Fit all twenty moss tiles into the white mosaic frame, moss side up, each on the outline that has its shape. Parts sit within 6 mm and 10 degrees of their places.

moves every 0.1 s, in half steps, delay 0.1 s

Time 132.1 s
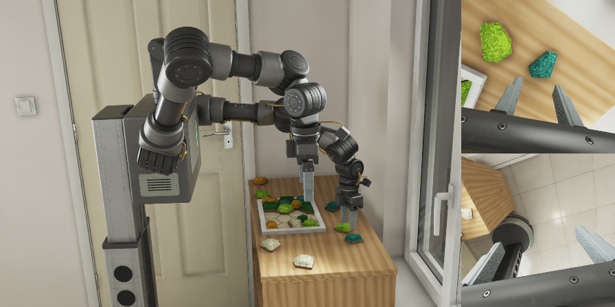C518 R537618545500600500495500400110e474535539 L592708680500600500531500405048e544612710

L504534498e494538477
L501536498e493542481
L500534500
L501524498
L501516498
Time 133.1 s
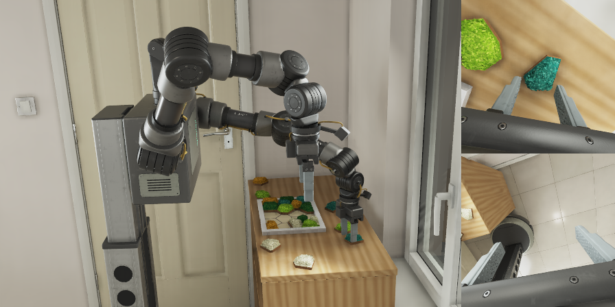C518 R537618545500600500495500400110e474535539 L593720680500600500531500405053e542623705

L499500502500500500472
hold
hold
hold
L500498500
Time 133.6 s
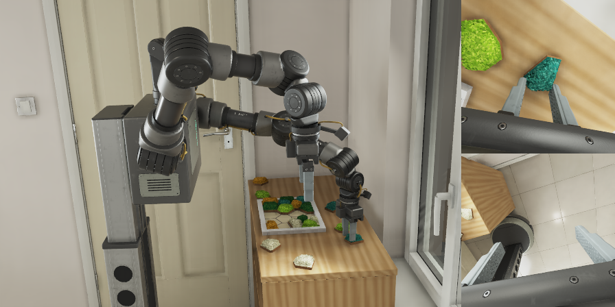C518 R537618545500600500495500400110e474535539 L593720680500600500531500405036e542623705

L500490500
L499482502
L501472503
L501466503500502500500
L493460510500512500500
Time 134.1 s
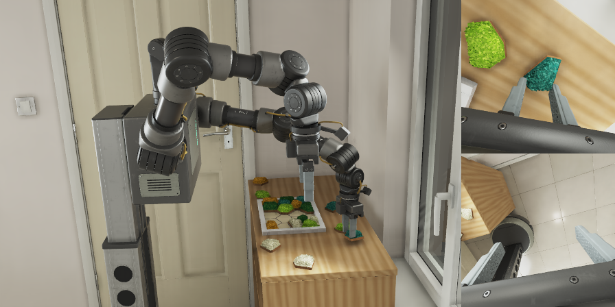C518 R537618545500600500495500400110e474535539 L593716680500600500531500405036e543620707

L484460521500524500500
L473466537499544502500
L462478554499566502500
L451490571499584502500e503458598
L443498580499594502500e497470606
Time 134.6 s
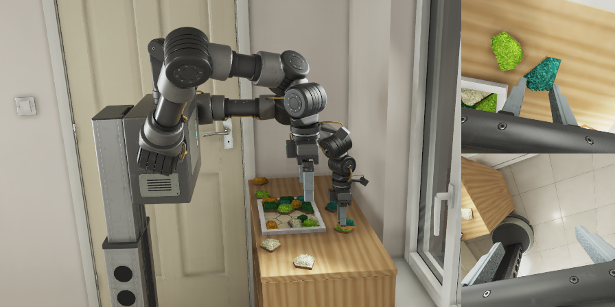C518 R537618545500600500495500400110e474535539 L588707687500600500499500400036e546608722

L438500586500598500500e488482609
L437498588500598500500e482482603
L437500588501598503500e478482598
L440502587501600503500e473492595
L438506586500598500500e466500599
